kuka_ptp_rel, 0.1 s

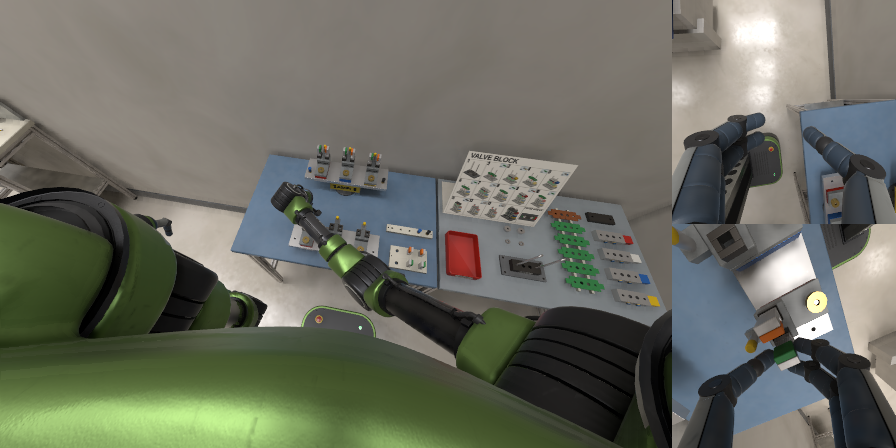R joints -52 30 62 -34 -79 -103, 483 222 159, -5 9 -100, -93 36 7, 14, tips 0 -17 146, 12 19 147, -12 9 144. L joints 79 0 133 47 -109 111, 237 570 337, 11 23 -97, 98 -19 7, 41, tips 0 30 145, 12 -29 146, -12 -29 147. Torso joints 837. Base. Camera 94 15 962, 43 8 -90, 19 -98 0

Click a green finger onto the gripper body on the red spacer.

R: PTP_REL {A1 0.03, A2 -0.38, A3 4.65, A4 0.36, A5 -3.55, A6 -2.41}
R: GRIP(20.6)
R: SET_thumb({thumb_x 0.0, thumb_y -1.5, thumb_z 0.1})
R: SET_index({index_x 0.0, index_y 1.0, index_z 0.1})
R: SET_middle({middle_x 0.0, middle_y 1.6, middle_z 0.0})
L: GRIP(41.5)
